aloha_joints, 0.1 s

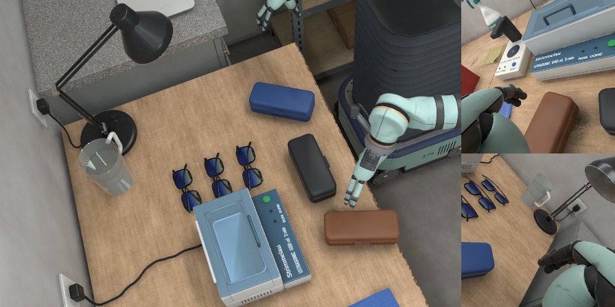R joints 118 33 -92 110 -140 93 -101, 465 45 227, 0 0 -100, 100 0 0, 81, tips 13 -10 103, 18 89 104, 3 89 105. L joints 3 85 8 108 89 -90 93, 445 505 161, -6 -18 -98, -72 -68 16, 81, tips 12 31 89, 18 -111 90, 3 -111 91. Torso joints 207. Camera 728 1006 1359, -1 -49 -87, -94 31 -16
[0.054, 1.484, 0.134, 1.887, 1.555, -1.570, 1.618, 1.00, 0.012, 0.031, 0.089, 0.018, -0.111, 0.090, 0.003, -0.111, 0.091, 2.061, 0.577, -1.606, 1.917, -2.435, 1.626, -1.756, 1.00, 0.013, -0.010, 0.103, 0.018, 0.089, 0.104, 0.003, 0.089, 0.105, 0.207]

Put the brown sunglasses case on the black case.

[0.227, 1.486, -0.126, 1.789, 1.434, -1.599, 1.842, 1.00, 0.013, 0.032, 0.089, 0.018, -0.111, 0.089, 0.003, -0.111, 0.091, 2.063, 0.581, -1.605, 1.919, -2.432, 1.627, -1.759, 1.00, 0.013, -0.010, 0.103, 0.018, 0.089, 0.104, 0.003, 0.089, 0.105, 0.204]
